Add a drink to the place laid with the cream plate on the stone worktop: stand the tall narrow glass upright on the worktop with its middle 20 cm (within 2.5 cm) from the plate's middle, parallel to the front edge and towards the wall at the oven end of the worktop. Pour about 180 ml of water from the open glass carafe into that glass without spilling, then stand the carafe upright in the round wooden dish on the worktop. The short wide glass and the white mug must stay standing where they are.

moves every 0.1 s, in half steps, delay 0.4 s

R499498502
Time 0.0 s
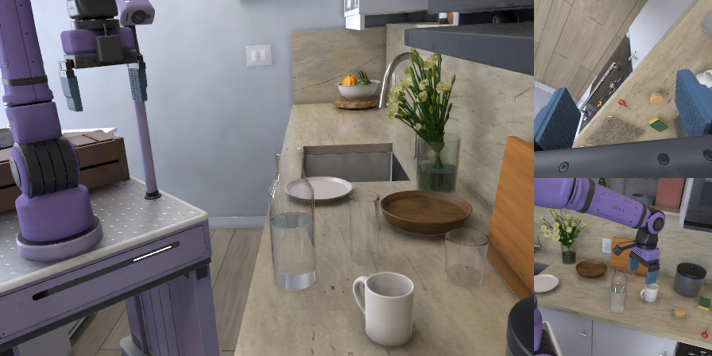C518 R432524433500600499576500564094e362450507

hold
R506500502499502497500
R516502501498504495500
R527506501499508491500
R538508500498512487500
R551510500499514485500
R561510500498518482500
R571512501499522478500
R579514504500526475500
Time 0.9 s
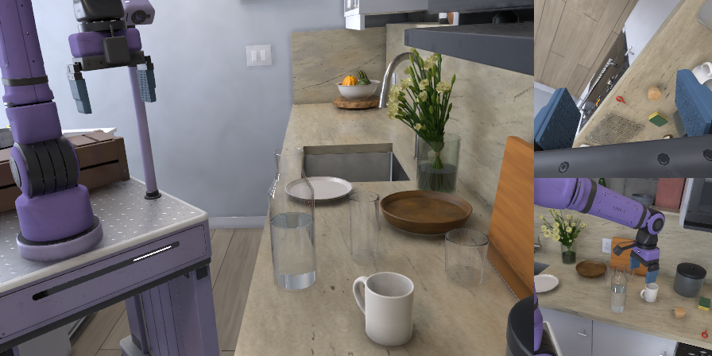C518 R438526432507600498580496560094e363450505

R587514504501530471500
R595512505505532468500
R604510506508536465500
R605510508510540463500
R609508510515546461500
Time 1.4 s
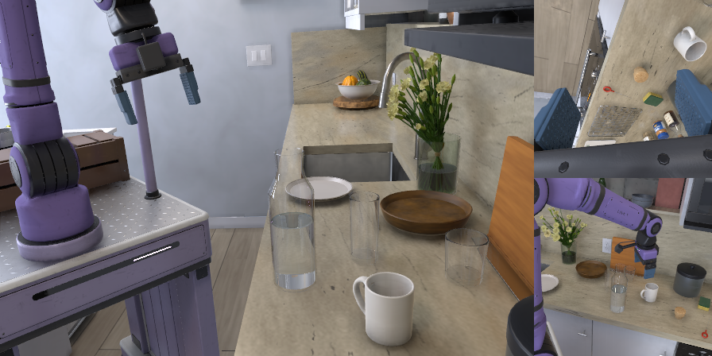C518 R459530432526596494589478541094e369450499

R610506512519548458500
R610506512521550457500
R606506513525554458500
R602506512530556455500
R595506512535558455500
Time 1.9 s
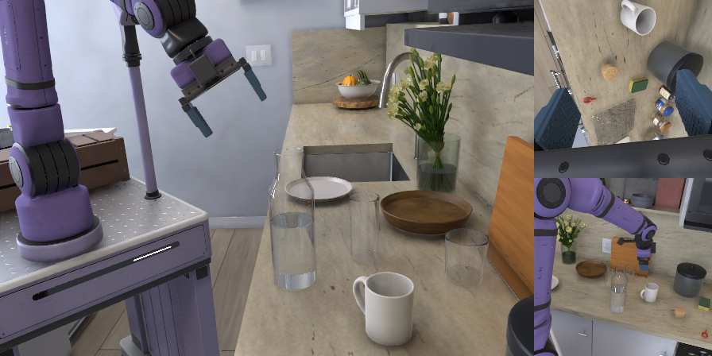C518 R489533434555583489583445500094e380452491

R585508510536558455500
R579512510538560456500
R568516506540562457500e555522475
R558520509540562457500e557524481
R547524510538562456500e557526481
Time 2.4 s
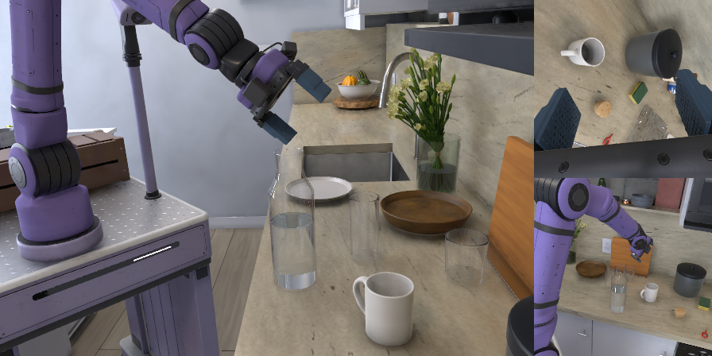C518 R516536436575561475541427446094e393455484

R533530507538562458500
R522536510537560460500
R514538515532558462500
R514542526527554465500
R522540546516542472500
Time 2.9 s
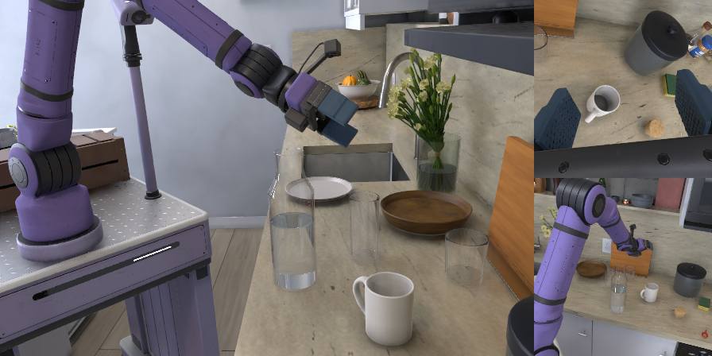C518 R531543438574544449472452417094e409462478

R532538566507532479500e571544501
R534538579504528482500e575548504
R528538579501524485500e569548513
R521536581500522487500e567546521
R510534575499522489500e559544520
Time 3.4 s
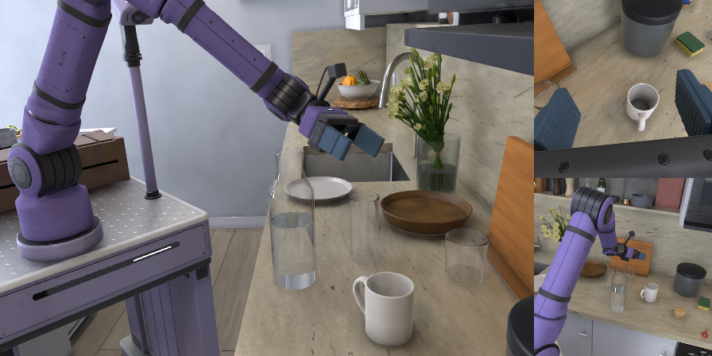C518 R538554448559536428428484433094e426471477

R504532573499520489500e554542521
R500530568499518491500e547540523
R496526562498516493500e541538522
R493524557498516493500e537534521
R491520550498512495500e531530519
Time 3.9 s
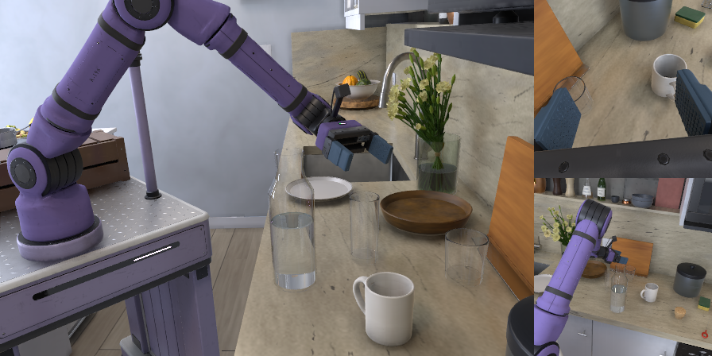C518 R543566471545530416413496451094e443484482

R492516542499510497500e524526517
R493512533499508497500e521520513
R492510529499506497500e515518512
R494506519499504497500
R495502509
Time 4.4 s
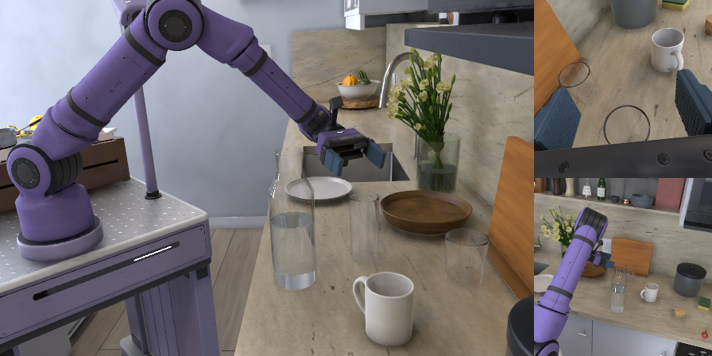C518 R542571484536527411407499462094e452492488

R497498503500502500500
hold
hold
R498498499
hold
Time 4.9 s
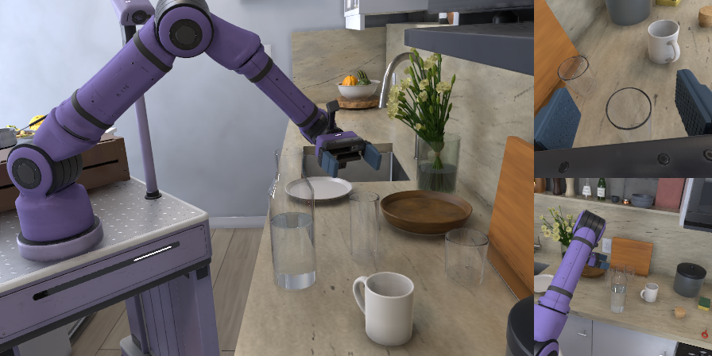C518 R541573488533526409406500466094e455495490

hold
R496496501
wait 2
R499508502
R502520501
R505536498
R504546493
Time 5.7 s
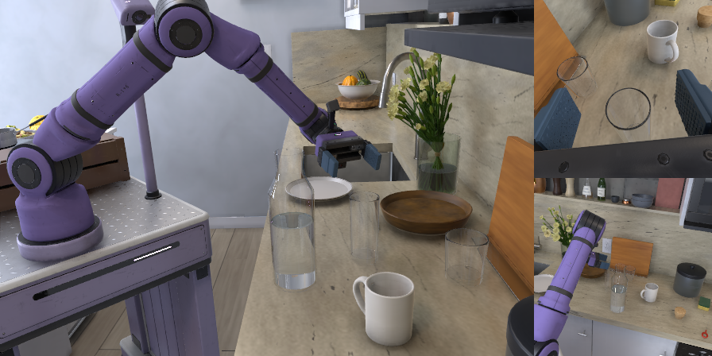C518 R541573488533526409406500466094e455495490

R504552489
R505550485
R504546482
R503540484
R503534484
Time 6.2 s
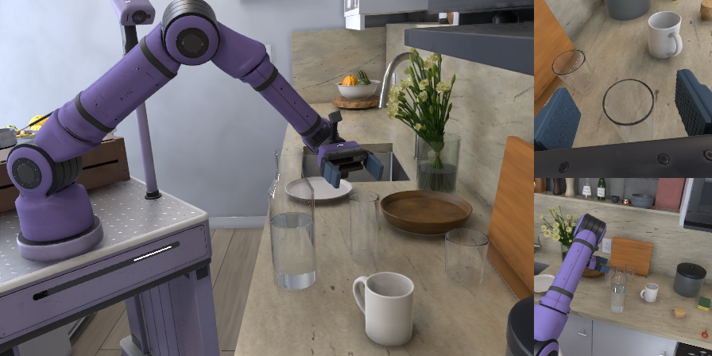C518 R542584486533526409406500466094e459502490

R503528484
R503524484
R502518488
R500510494
hold
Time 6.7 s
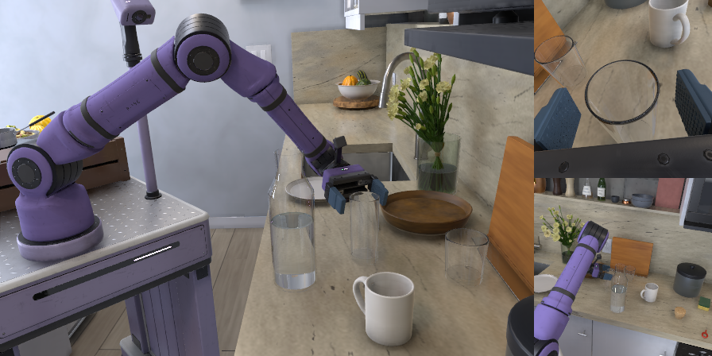C518 R544595482533526409406500466094e464509488

hold
R497498501500500500460
R497498501500500500460
R497496501500500500471
hold
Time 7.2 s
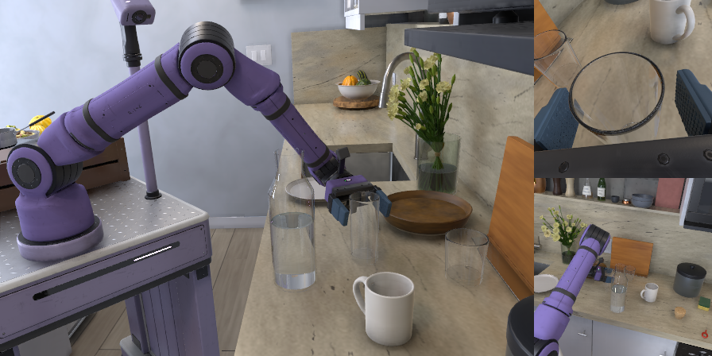C518 R545598480533526409406500466094e465511487

hold
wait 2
R497488501
R497478501
R497464501
R497452501
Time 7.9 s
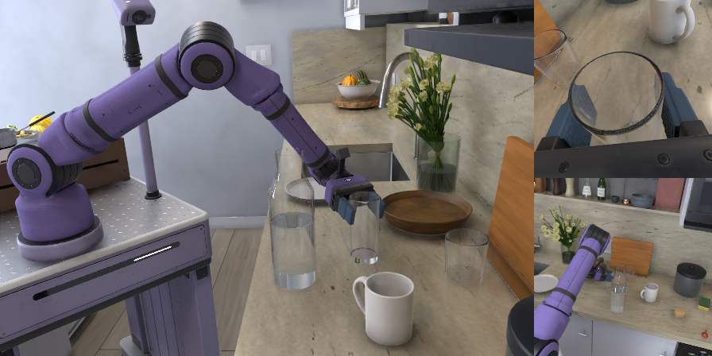C518 R545598480533526409406500466062e465511487

R497448501
R498452499
R498460499
R498472499
R497484501
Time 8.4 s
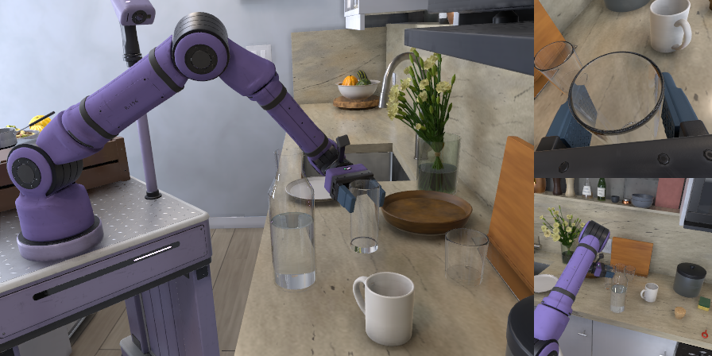C518 R545589480533526409406500466062e461505487

hold
hold
hold
R495496509500496500500
R492498518500490500500
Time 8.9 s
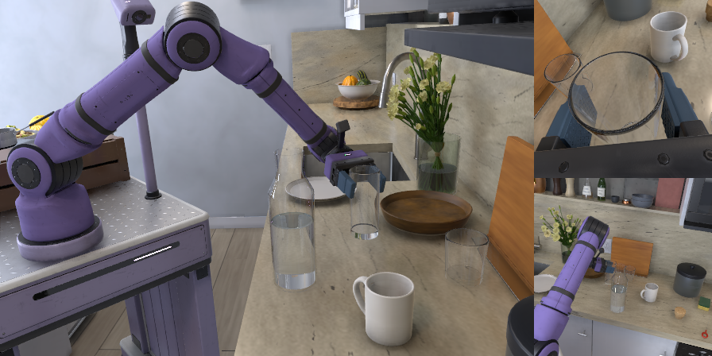C518 R545583480533526409406500466062e459501487

R489498532500482500500
R484500545500476500500
R481500557501472498500e488482504
R477502566500466500500
R477504568500464500500
R475502574500464500500
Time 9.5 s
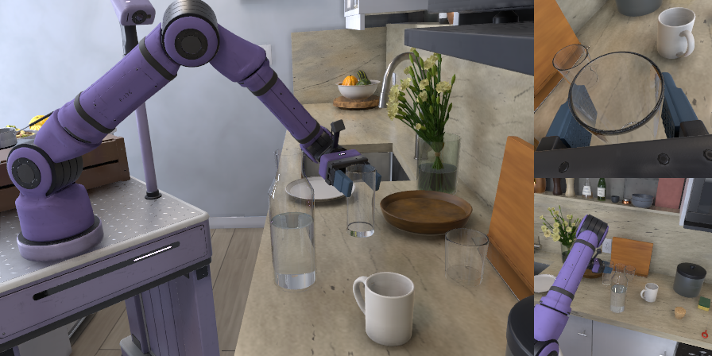C518 R543584486544526414411500454062e457498488

R475502572500464500500
R475504572500462500500
R476502570500464500500
R475502572500464500500
R475504574500464500500
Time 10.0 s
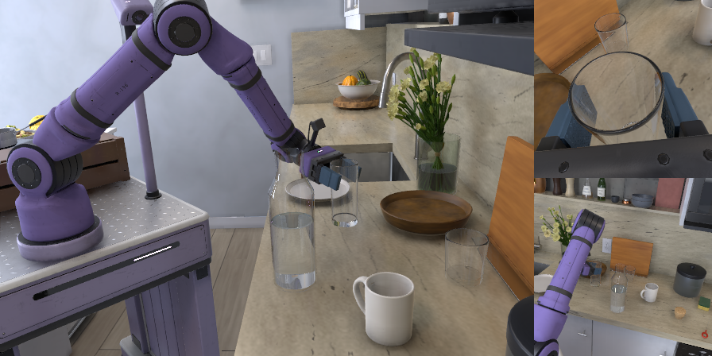C518 R537585506570526434431500427062e453493491

R476504570501464498500
R475506572501464498500
R473510571498464499500
R477522560500470500500
R484530541500480500500
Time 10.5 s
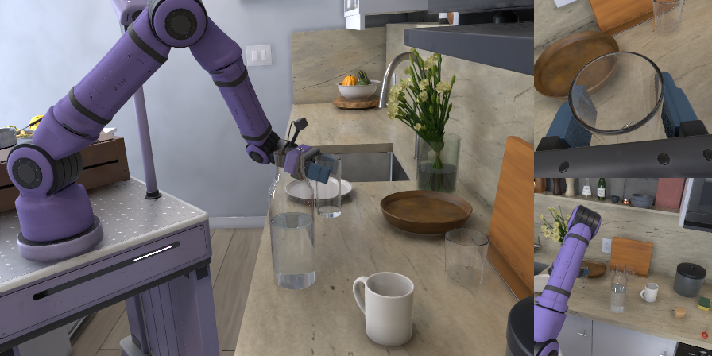C518 R531587525589526462460500408062e451490494

R491530520500490500500
R496524507500496500500
hold
R498500499
hold
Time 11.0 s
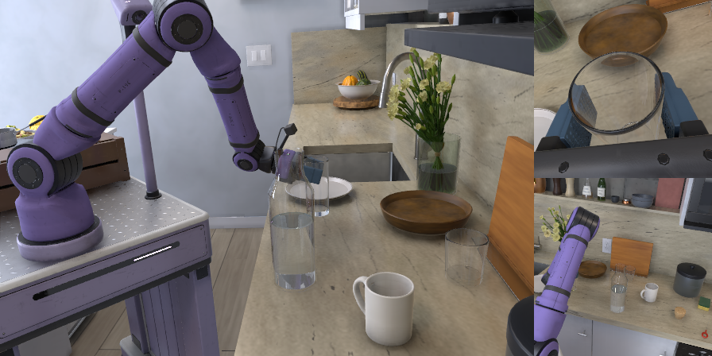C518 R526595539595526483483500401062e454494496

hold
R497498501
R497500501
R497504501
R497506501
R497506501
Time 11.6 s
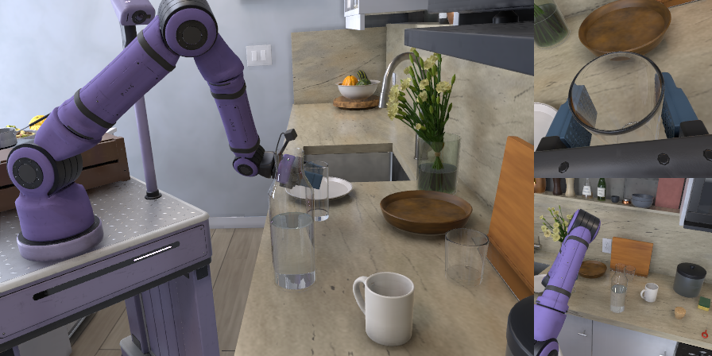C518 R526596539595526484483500401062e455495496

R497504501
R498506499
R498506499
R497498501500500500532
hold
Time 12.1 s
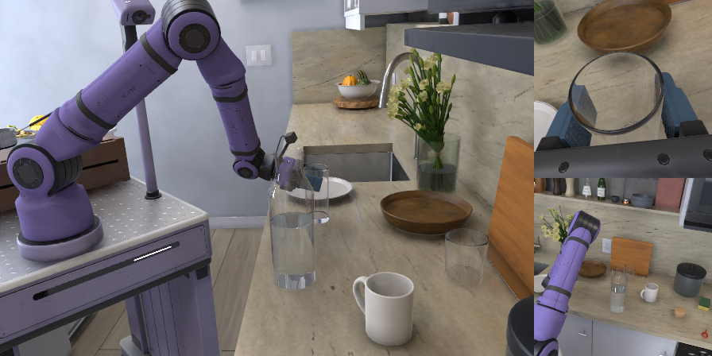C518 R526598539595526484483500401062e457497496

hold
hold
hold
hold
R487492502
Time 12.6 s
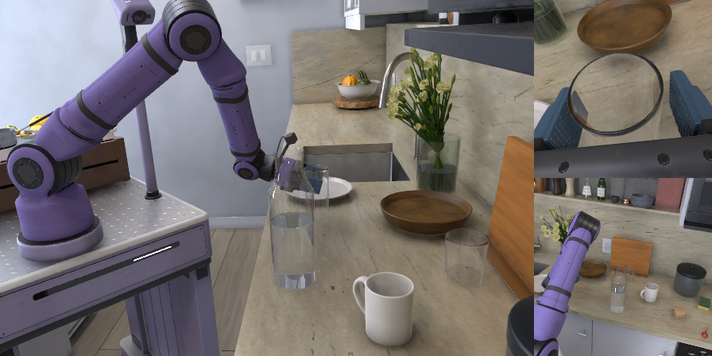C518 R527599539595526484483500401094e457497496

R471484505
R451474508
R432468506
R423464484499508497500
R424466457496518494500
R441474427494526492500
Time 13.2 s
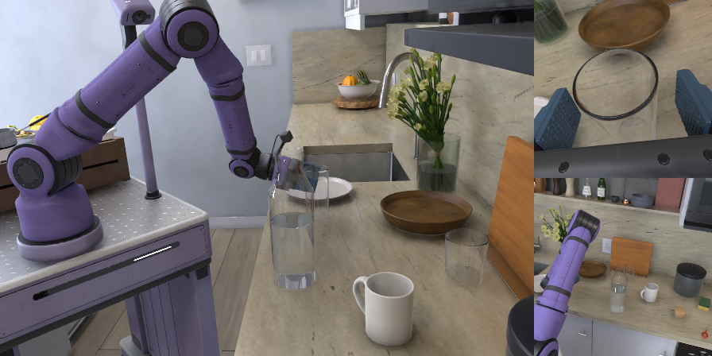C518 R521596540595526484483500401094e454494496

R462486402493530489500
R471492393493532489500
R471492393493534489500
R472490391494534487500e497500478
R471490393494534487500
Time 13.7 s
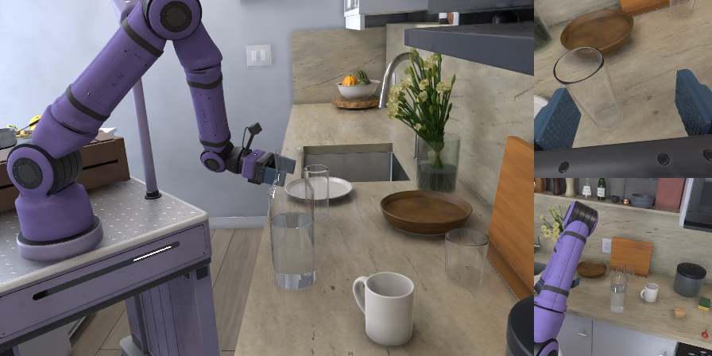C518 R503589522592519464464498407094e448486494

R469492392493534489500
R469492392493534489500
R472492404493530489500
R476494416494526492500
R481494438496520494500
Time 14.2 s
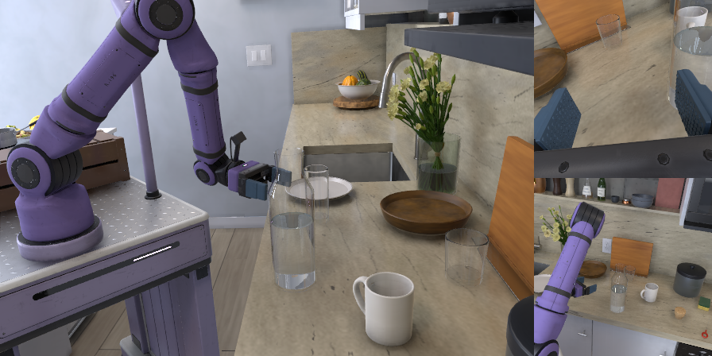C518 R496587496579508440440498420094e446486487

R488496462498514495500
R493498485
hold
hold
hold
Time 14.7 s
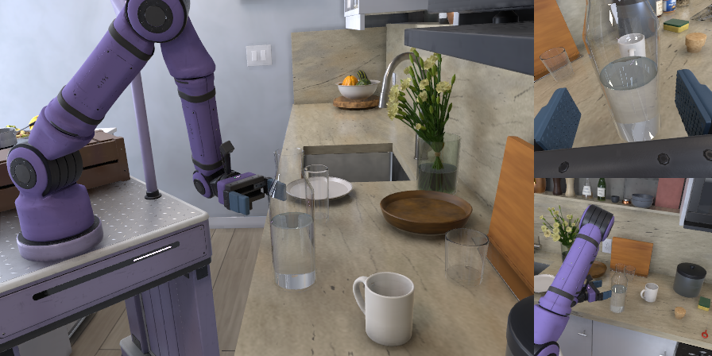C518 R491586476565500424424500435094e446487480

hold
hold
R499498502
hold
R499498504
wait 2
R509498492
R520498484
R527498477
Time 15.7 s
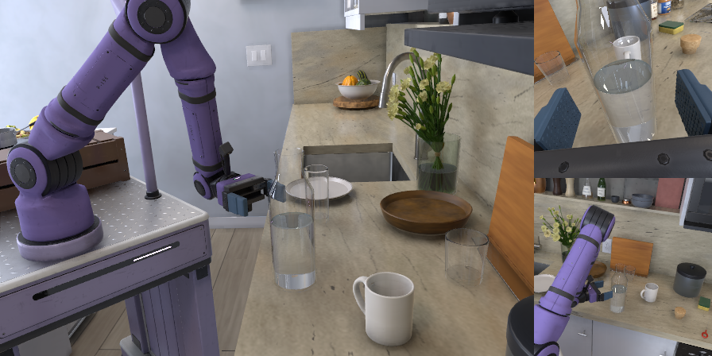C518 R491586476565500424424500435094e446488479

R530498474
R528498474
R520498477
R518498479
R518498479
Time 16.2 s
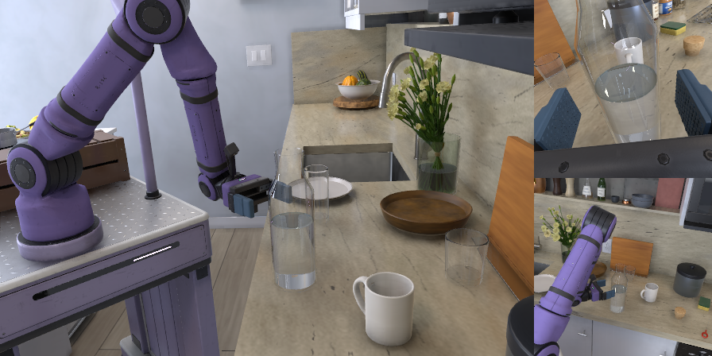C518 R496585472565500424424500435094e445488477

R518498479
R517498481
R515498482
R512498483
R508498490
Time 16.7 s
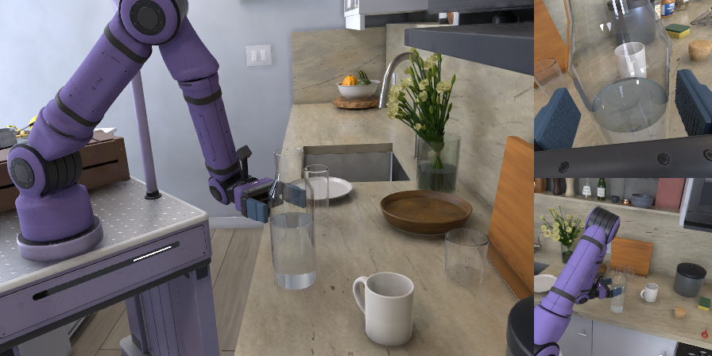C518 R502585465565500424424500435094e445488474

hold
hold
R501498503500500500481
hold
R501498504
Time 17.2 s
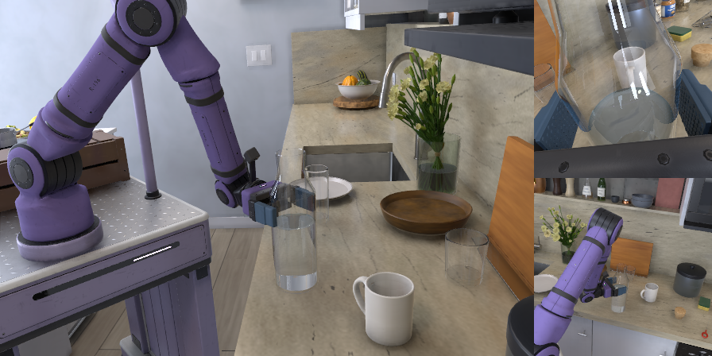C518 R505585460565500424424500435094e444489472

R499498504
hold
hold
R499498504500498500514
hold
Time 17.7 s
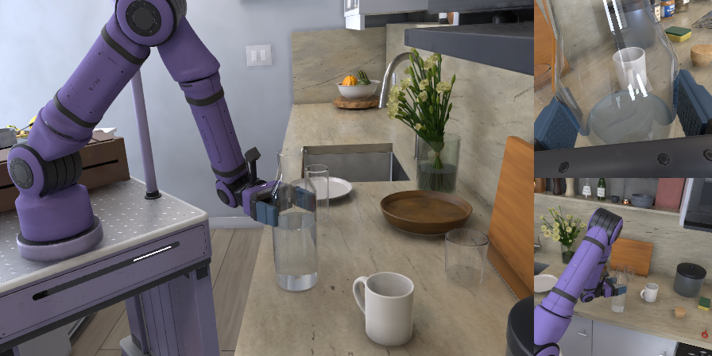C518 R506585460564500423423500436090e444489472

hold
hold
R499498502
R503498499
R506498496
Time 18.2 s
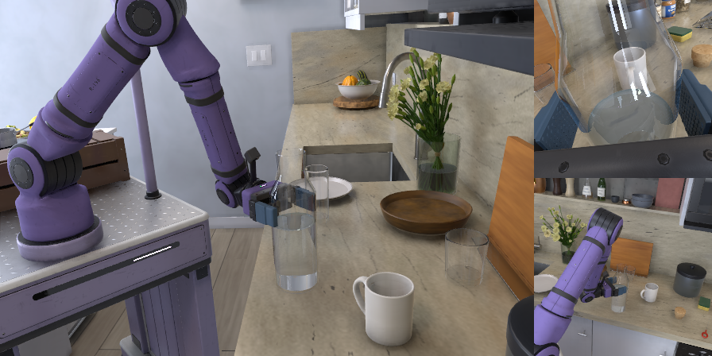C518 R506585460565500424424500435094e444488472

R504498493
R504498495
hold
hold
R497498501500500500481
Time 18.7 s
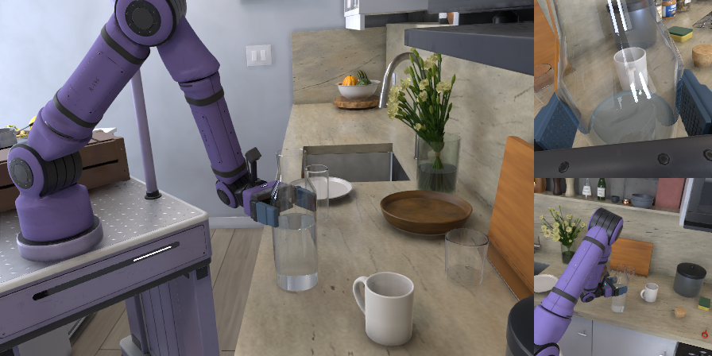C518 R506585460565500424424500435094e444489472

hold
hold
hold
hold
hold
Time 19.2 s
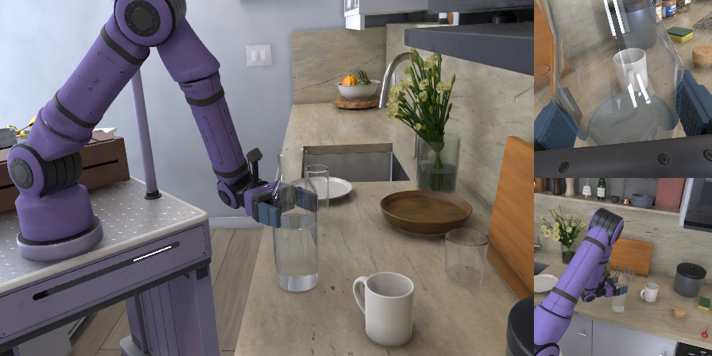C518 R507585459565500424424500435089e444489471

R499492504
R499482504
R499468502
R500456500
R497448501
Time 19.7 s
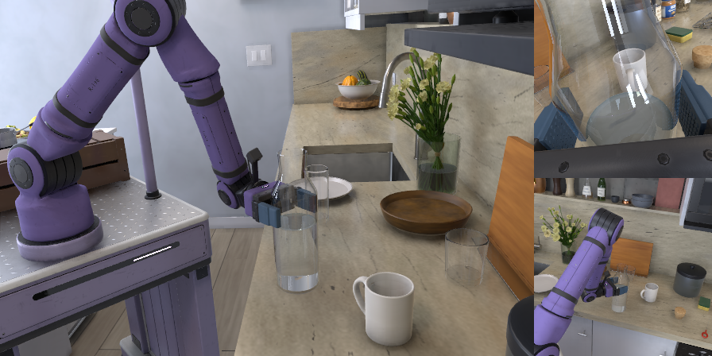C518 R507585459565500424424500435089e444488471

R497450501499500497500
R497462501
R498474499
hold
R497490501
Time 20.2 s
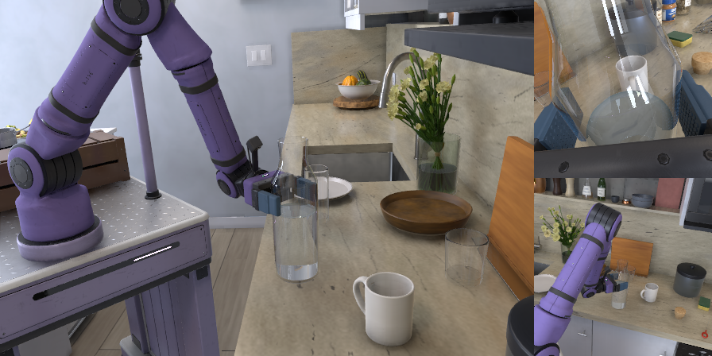C518 R507576459565501424424500435089e436481473

hold
hold
R501496511496496501500
R503496522490492503500
R506498538485488507500
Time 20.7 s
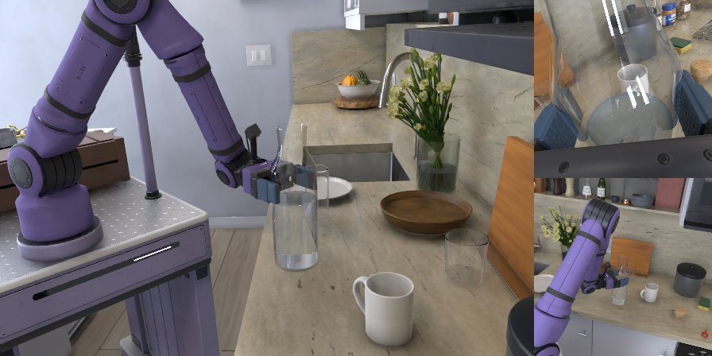C518 R507573459565500424424500435089e434479474

R507498547482484511500
R509498554481482512500
R510498556479480512500
R511500561476478513500
R510502558476480513500
